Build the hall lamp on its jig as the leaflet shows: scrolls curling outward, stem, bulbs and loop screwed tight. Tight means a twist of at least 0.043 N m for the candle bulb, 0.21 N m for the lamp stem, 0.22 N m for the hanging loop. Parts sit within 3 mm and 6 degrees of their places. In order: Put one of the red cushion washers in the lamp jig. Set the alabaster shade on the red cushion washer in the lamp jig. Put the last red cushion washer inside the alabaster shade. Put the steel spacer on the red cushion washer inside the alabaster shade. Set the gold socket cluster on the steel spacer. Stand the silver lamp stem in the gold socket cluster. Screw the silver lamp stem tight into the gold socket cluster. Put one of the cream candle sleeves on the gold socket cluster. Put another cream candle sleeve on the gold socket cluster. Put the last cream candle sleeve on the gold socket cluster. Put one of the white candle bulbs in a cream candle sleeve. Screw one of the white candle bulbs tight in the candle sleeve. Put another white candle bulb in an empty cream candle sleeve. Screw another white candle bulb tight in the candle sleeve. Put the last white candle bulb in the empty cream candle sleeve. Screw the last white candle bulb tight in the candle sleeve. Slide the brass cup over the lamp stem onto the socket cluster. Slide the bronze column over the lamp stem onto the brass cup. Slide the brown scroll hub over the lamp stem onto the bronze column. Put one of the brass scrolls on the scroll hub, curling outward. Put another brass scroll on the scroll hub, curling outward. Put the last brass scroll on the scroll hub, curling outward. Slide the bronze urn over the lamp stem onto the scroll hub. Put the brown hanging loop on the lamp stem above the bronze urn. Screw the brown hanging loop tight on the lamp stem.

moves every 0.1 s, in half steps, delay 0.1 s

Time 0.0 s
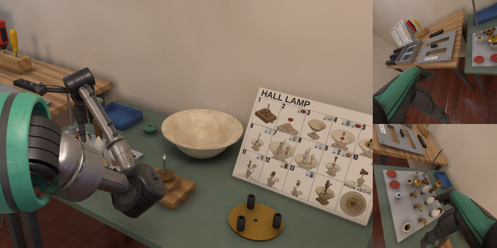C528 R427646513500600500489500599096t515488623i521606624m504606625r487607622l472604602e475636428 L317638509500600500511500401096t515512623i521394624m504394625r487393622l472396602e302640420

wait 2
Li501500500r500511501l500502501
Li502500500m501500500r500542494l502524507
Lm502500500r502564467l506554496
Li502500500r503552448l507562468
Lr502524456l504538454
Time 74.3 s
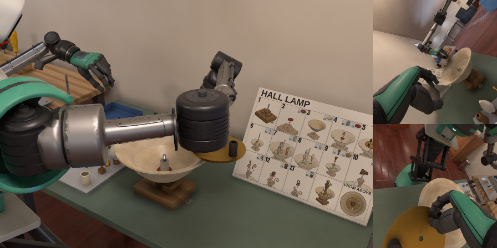C528 R507638484517599504404517478014t515533624i524560625m506564625r490543556l478542551e508583409 L436626548557582492438550560037t515479624i524427625m506427625r490460566l479461559e331627526

R396518518500418500500e484504554
R403534514500422500500e483510555
R416542511500428500500e482514551
R441542509500442500500e483514542
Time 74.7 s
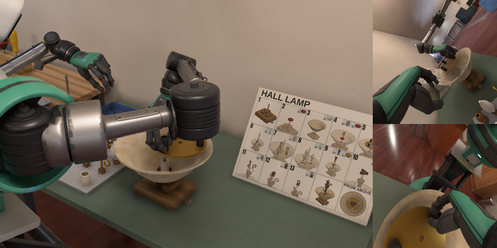C528 R485644487512598513433518428014t515534624i524560625m506564625r490543556l478542551e505583420 L436626548557582492438550560037t515479624i524427625m506427625r490460566l479461559e331627526

R470538504500464500500
R490526500500482500500
R497512500
hold
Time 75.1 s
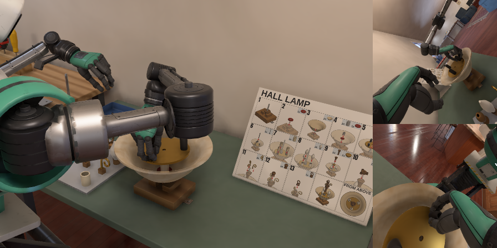C528 R479651489508599515453517413014t515534624i524560625m506564625r490543556l478542551e502586426 L436626548557582492438550560037t515479624i524427625m506427625r490460566l479461559e331627526

hold
hold
R502500499503500500500
R503504497505500503500
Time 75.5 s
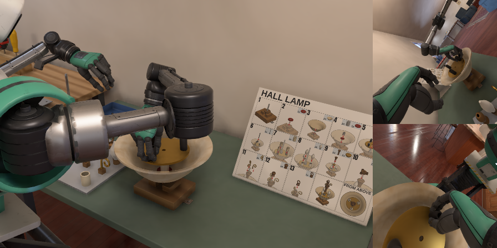C528 R479651489508599515453517414014t515534624i524560625m506564625r490543556l478542551e502586426 L436626548557582492438550560037t515479624i524427625m506427625r490460566l479461559e331627526

R502506496508502507500
R500506497508502507500
R502506499
R500508500
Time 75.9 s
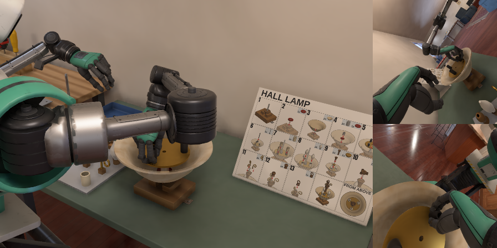C528 R480653488505598519451519415014t515534624i524560625m506564625r490543556l478542551e504588423 L436626548557582492438550560037t515479624i524427625m506427625r490460566l479461559e331627526

R499510498
R499510498
R499510498
R499510498
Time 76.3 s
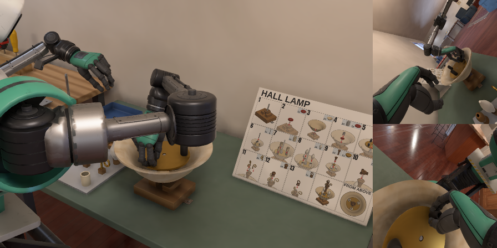C528 R479655488504598519451519415014t515534624i524560625m506564625r490543556l478542551e504589423 L436626548557582492438550560037t515479624i524427625m506427625r490460566l479461559e331627526

R499508498
R500508500
R500508500
hold
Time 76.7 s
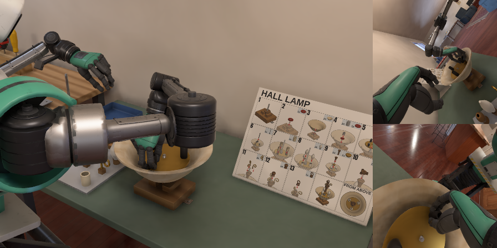C528 R479658488505598519451519415014t515534624i524560625m506564625r490543556l478542551e504590423 L436626548557582492438550560037t515479624i524427625m506427625r490460566l479461559e331627526

R499500498
hold
hold
R500500500500498500500
R500502500500496500500
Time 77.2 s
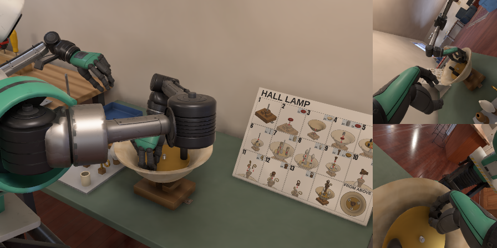C528 R479658488504598519451519415014t515534624i524560625m506564625r490543556l478542551e503590423 L436626548557582492438550560037t515479624i524427625m506427625r490460566l479461559e331627526

hold
Rt504523491m499487494
hold
hold
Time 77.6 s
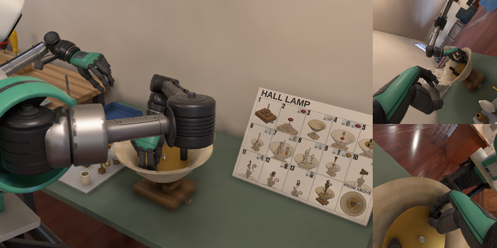C528 R479659488504598519453519414014t515534624i524560625m506564625r490543556l478542551e503591424 L436626548557582492438550560037t515479624i524427625m506427625r490460566l479461559e331627526

R500498500t501512496i499495498m500493497 L490508510t500503500i500496500m500497500
R501498502t499500500i500500501m501500500 L478518523498496501500
Rt499499500i500501500m501501500 L460520540498484510500i500497500
R500498500t500499500i500501500m500502500 L444516555497468518500
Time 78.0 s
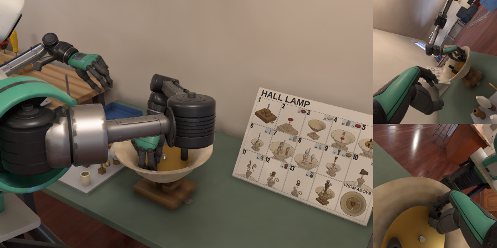C528 R480659488504598519453519414016t515532624i524561625m506565625r490543556l478542551e503591424 L433629551557582493436549558043t515482624i524424625m506424625r490460566l479461559e330627525

R499496498t500499499i500502499m500502500 L435506569492454525500
R499494498t500498500i500503500m500503500 L430498575489446527500e438442496
R500480497t500494500i500505500m500504500r500499504l500499503 L425494576484442528500
R500464497m500502500e503480497 L422496576481442528500
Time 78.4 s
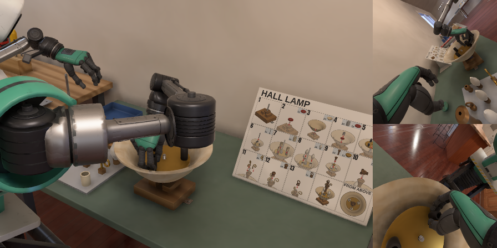C528 R479658488504598519453519414021t515530624i524564625m506568625r490543556l478542551e503590424 L418630567541591504412538529043t515482624i524424625m506424625r490460566l479461559e318619524

R503450500498502501500i500503500m500499500r500498507l501498506e502474499 L426502573476440525500
R506444501497510503500m500499500l500499503e502476496 L429512571474436521500
R516438495493528511500r500500503e506480485 L433528567470434517500
R529438485490548519500r500500502l500500502 L438546563469436512500
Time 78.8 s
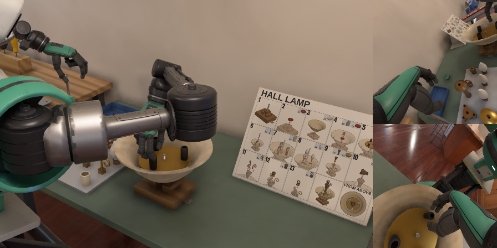C528 R480647488503598518448517416028t515525624i524568625m506568625r490541563l478540556e504586423 L402632583524597501405523480043t515482624i524424625m506424625r490460566l479461559e310608523

R550438473489562524500r500500502 L449564554469438510500
R565446463490568529500 L459582541471442505500
R576456454494572531500r500500502l500500502e520502414 L472598525473448501500
R579468449497574531500r500499501e516504402 L480610514477454498500
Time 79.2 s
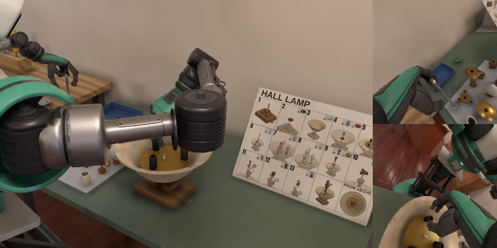C528 R491634481491599512415498448028t515525624i524568625m506569625r490541565l478540558e507585412 L392647593521597487423509437043t515482624i524424625m506424625r490460566l479461559e308607521

R581474447501574530500e509510397 L488610507483462498500
R581480447505572529500l501499501e502514398 L494602502487472497500
R580488443510572528500e493514390 L497578500492482499500
R579494441514574527500e485512389 L497552500496490498500
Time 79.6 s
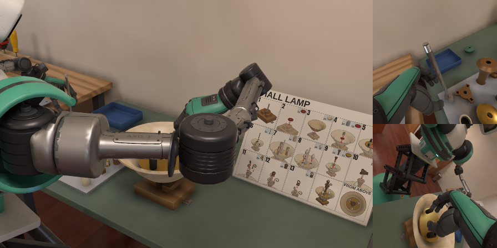C528 R508629471478595522402478499028t515525624i524568625m506569625r490540566l479539560e510586391 L389669594527594481441501419043t515482624i524424625m506424625r490460566l479461559e308613519

R580494443517574525500 L499524498499494498500
R579492449519572523500
R572494452519566518500
R562494455519556513500
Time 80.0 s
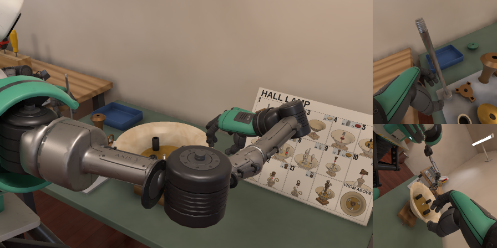C528 R525627460480587546421458545028t515525624i524568625m506569625r490540566l479539560e505588369 L389674594528594481444500417043t515482624i524424625m506424625r490460566l479461559e310616518

R546494465513540507500 L500500500
R532494476508524504500
R515496490504512502500
R506498498
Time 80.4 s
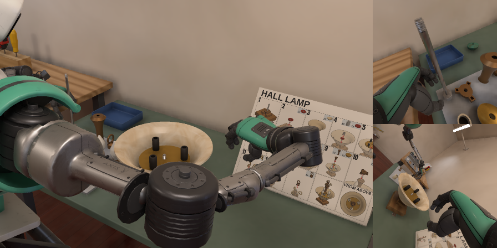C528 R534626453489581557437450560028t515525624i524568625m506569625r490540566l479539560e499588357 L389674594528594481444500417043t515482624i524424625m506424625r490460566l479461559e309616518

hold
hold
L511508491
L520520484
L523536481
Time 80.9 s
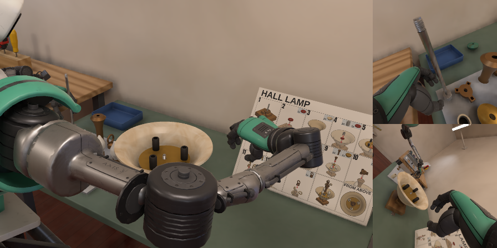C528 R534626453490581557438450560028t515525624i524568625m506569625r490540566l479539560e499588356 L390674594528594481444500417043t515482624i524424625m506424625r490460566l479461559e310616518

L522546482
L512546490
L503536497500500500500
L500520500
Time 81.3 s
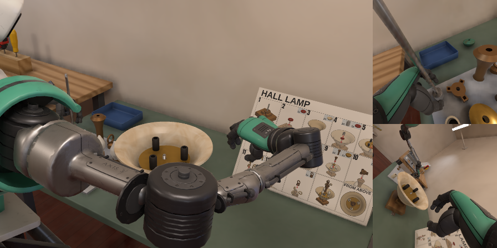C528 R534626453490581557438450560028t515525624i524568625m506569625r490540566l479539560e499588356 L394683590528594481444500417043t515482624i524424625m506424625r490460566l479461559e312621517

hold
hold
hold
Lt500494500i500505500m500505500
L499500498
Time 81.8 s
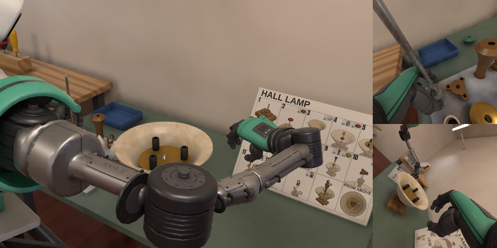C528 R534626453490581557438450560028t515525624i524568625m506569625r490540566l479539560e499588356 L394686590528594481444500417043t515482624i524424625m506424625r490460566l479461559e313622517

Lm500505500
Lt500496500i500504500m500505500
Lt500496500i500504500m500505500
Lt500496500i500504500m500505500
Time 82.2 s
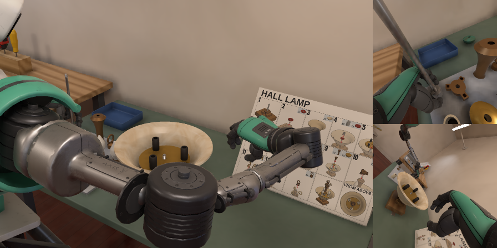C528 R534626453490581557438450560028t515525624i524568625m506569625r490540566l479539560e499588356 L394686590528594481444500417030t515476624i524430625m506431625r490460566l479461559e313622517

Lt500496500i500504500m500502500
Lt500496500i500504500m500499500
L500498500t500501500i500504500
Li500502500
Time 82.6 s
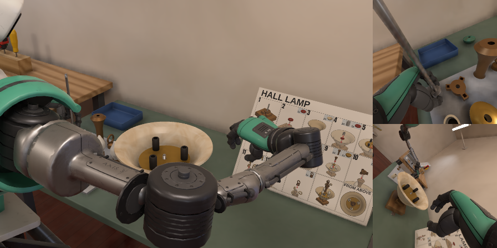C528 R534626453490581557438450560028t515525624i524568625m506569625r490540566l479539560e499588356 L394686590528594481444500417025t515473625i524434625m506432626r490460566l479461559e313622517

L500498500t500492498i499503499m500505499r500500499
L500496500t501484496i499506498m500508497r500500497l500500497
Lt501487497i499505499m500506498
Lt501487497i499506499m500506498r500500497l501500497
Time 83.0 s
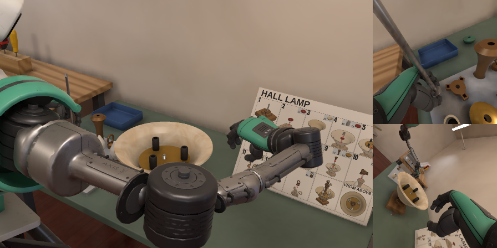C528 R534626454490581557438450560028t515525624i524568625m506569625r490540566l479539560e499588356 L394685590528594481444500417022t515472624i524435625m506433625r490460564l479461558e313622517

L502488499t501487496i499506498m500507497r500500497l501499498
L502472496t501485496i499507498m500508497l501499498
L506454485r500500497l500500498
L515438467t502484496i499508498m499509498r500500497l500500498
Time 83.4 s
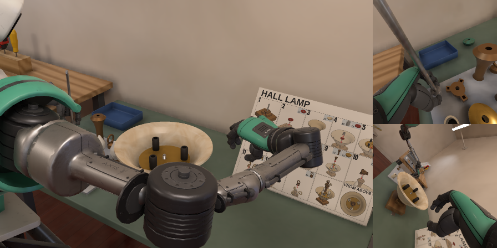C528 R534626454490581557438450560028t515525624i524568625m506569625r490540566l479539560e499588356 L395682590528594481444500417022t515471624i524435625m506433625r491460561l479460555e312621517

L526432446t502482495i499509498m499510497l500500498
L540432426t502480494i499510497m499511496r499499497l500499498
L551438417
L558444422498498501500l500499499
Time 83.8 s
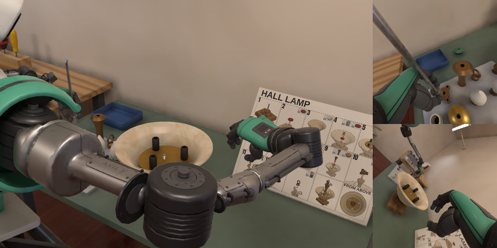C528 R534626453490581557438450560028t515525624i524568625m506569625r490540566l479539560e499588356 L401668577528594481444500417021t515471624i524436625m506434626r490460558l479459552e306614516

R500500500 L559454429
L558458435499500498500r500499499l500499499
L562460434499500498500
L572458426
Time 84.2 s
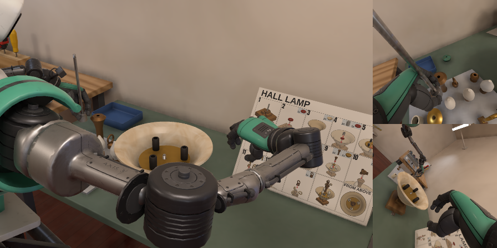C528 R534626454490581557438450560028t515525624i524568625m506569625r490540566l479539560e499588356 L414658562528594481445500416021t515471624i524436625m505434625r490459557l478458551e307614517

L579458423i498508497r500498499
L584460422
L588462424499498498500
L586462425
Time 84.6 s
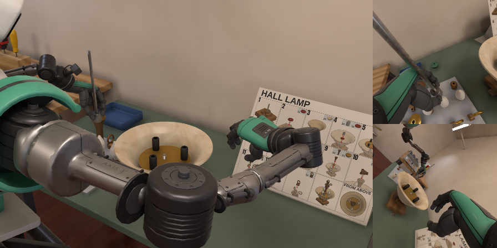C528 R534626454490581557438450560028t515525624i524568625m506569625r490540566l479539560e499588356 L431650545528594481446500416021t515471624i524436625m505434625r490457556l478458551e318621522

L586464425
L586470425
L585478431
L580484440
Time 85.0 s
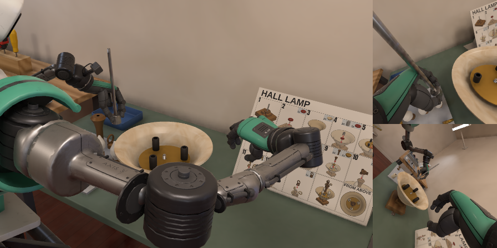C528 R534626454490581557438450560028t515525624i524568625m506569625r490540566l479539560e499588356 L449643529529594481446500416021t515471624i524436625m505434625r490457556l478458551e341633525

L577490440
L580494433500498500500
L586500428
L594508429
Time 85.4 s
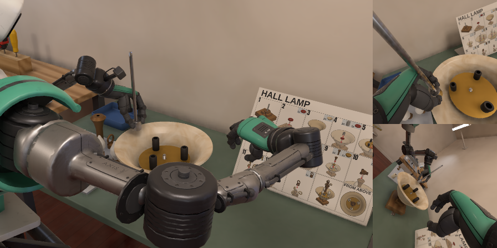C528 R534626454490581557438450560028t515525624i524568625m506569625r490540566l479539560e499588356 L467642516529594481447499415021t515471624i524436625m505434625r490457556l478458551e363637522

L586522435e584502470
L568536445e557504472
L544544462e530508476
L522538480
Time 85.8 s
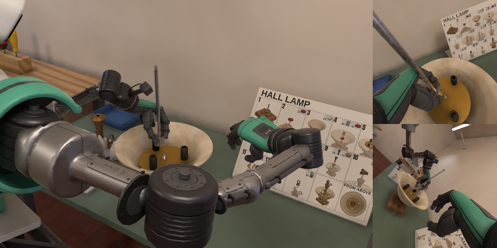C528 R535626453490581557438450560028t515525624i524568625m506569625r490540566l479539560e499588356 L484648502528594482447499415021t515471624i524436625m505434625r490457556l478458551e382638515

L506528495
L502512499
hold
hold
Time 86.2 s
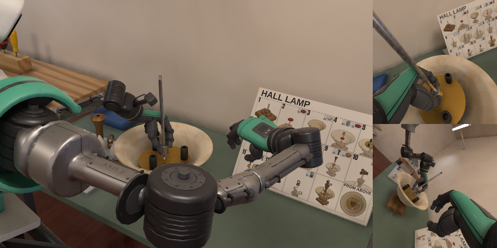C528 R534626453490581557438450560028t515525624i524568625m506569625r490540566l479539560e499588356 L486652501529594481447499415021t515471624i524436625m505434625r490457556l478458551e383640513

hold
hold
L498498501
hold
L498498501
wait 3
L502500499504500502500
L503500497512500506500
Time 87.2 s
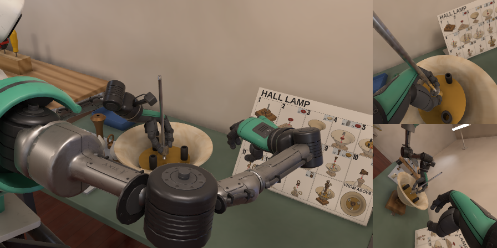C528 R534626453490581557438450560028t515525624i524568625m506569625r490540566l479539560e499588356 L485652501529594481447499415021t515471624i524436625m505434625r490457556l478458551e382640513

L505502496513500507500
L503506497
L500508500
L498510501
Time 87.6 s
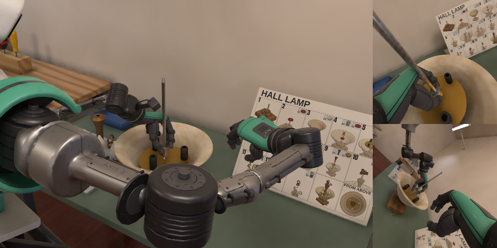C528 R534626453490581557438450560028t515525624i524568625m506569625r490540566l479539560e499588356 L486653501525596488447503415021t515471624i524436625m505434625r490457556l478458551e385639513

L498510501
L498512501
L500492500
hold
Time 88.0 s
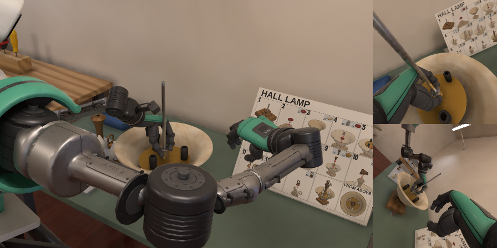C528 R534626453490581557438450560028t515525624i524568625m506569625r490540566l479539560e499588356 L486656501525596488447503415021t515471624i524436625m505434625r490457556l478458551e384639512

Lt500480494
hold
hold
hold
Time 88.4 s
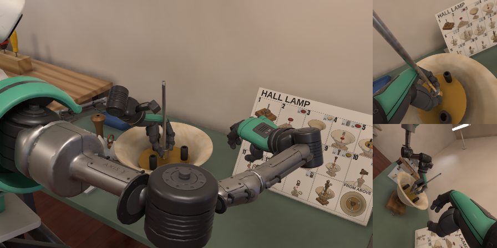C528 R534626454490581557438450560028t515525624i524568625m506569625r490540566l479539560e499588356 L486654501526596488447503415021t515471624i524437625m505434625r490457556l478458551e384639512

L500496500
L500490500
hold
hold
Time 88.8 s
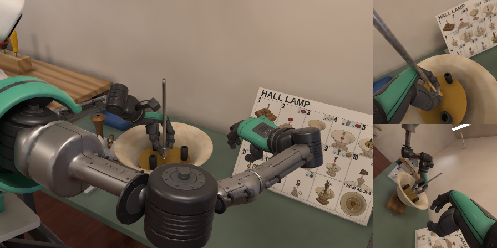C528 R534626454490581557438450560028t515525624i524568625m506569625r490540566l479539560e499588356 L486653501525596488447503415020t515471624i524437625m505434625r490457556l478458551e385639513

hold
Li499507498m501511495
hold
hold
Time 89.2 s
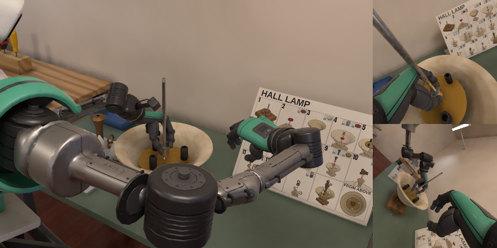C528 R534626453490581557438450560028t515525624i524568625m506569625r490540566l479539560e499588356 L486653501525596488447503415021t515471624i524437625m506434625r490457556l478458551e385639513

hold
L499498498499500498500
L499500498
L499506498
